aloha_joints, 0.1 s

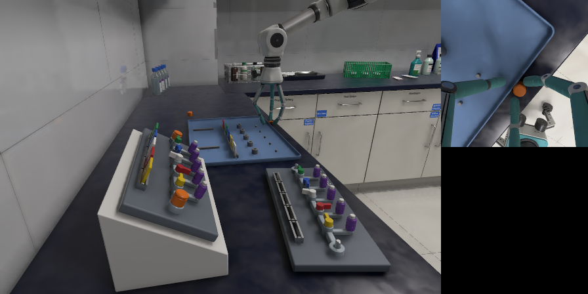R joints 89 105 -115 89 -90 64 -2, 269 -643 20, 0 0 -100, -97 24 0, 31, tips 0 -22 200, 19 11 199, -19 11 199. Torso joints 441. Base. Camera 883 165 326, -41 -83 -38, -89 45 -2
[1.562, 1.828, -2.002, 1.555, -1.568, 1.126, -0.027, 0.18, 0.000, -0.022, 0.200, 0.019, 0.011, 0.199, -0.019, 0.011, 0.199, 0.441, 0.000, 0.000, 0.000]

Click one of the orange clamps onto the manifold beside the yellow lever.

[1.558, 1.824, -2.013, 1.554, -1.566, 1.107, -0.025, 0.18, 0.000, -0.022, 0.199, 0.019, 0.011, 0.199, -0.019, 0.011, 0.199, 0.441, 0.000, 0.000, 0.000]
